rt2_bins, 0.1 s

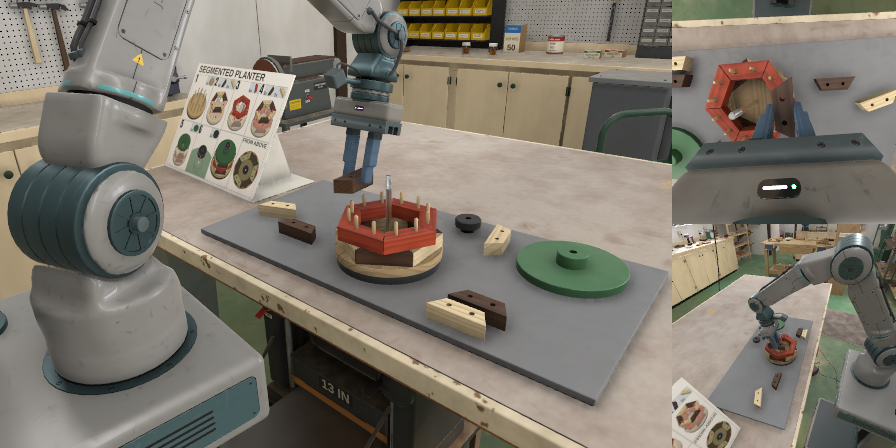R 495 75 150, -28 -4 -96, -17 99 1, 27. Base. Camera -54 -531 426, 58 70 -41, 76 -65 -4

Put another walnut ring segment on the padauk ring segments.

0 128 128 127 128 128 128 214 128 128 128
